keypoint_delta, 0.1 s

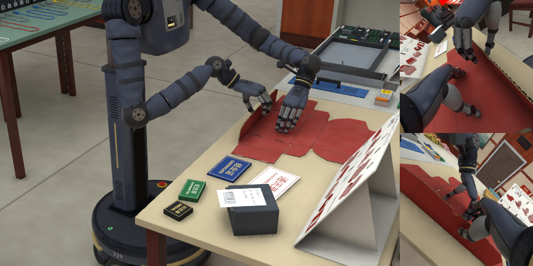R 220 765 1644, 30 95 -8, 92 -31 -21, 27, tips 16 24 125, 21 66 126, 4 66 125, -12 67 122, -27 69 109. L 309 809 1649, -14 99 2, 46 5 89, 96, tips 18 11 122, 21 -104 125, 5 -106 125, -13 -107 122, -28 -104 102. Base. Camera 1624, 1 46 89, 100 -1 0

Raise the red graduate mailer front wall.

R505506495467500505462516506t498502500i500500499l500500500 L498521498498494512497503513t500497501i500498499m499500502r500500500l500500500 B500500500
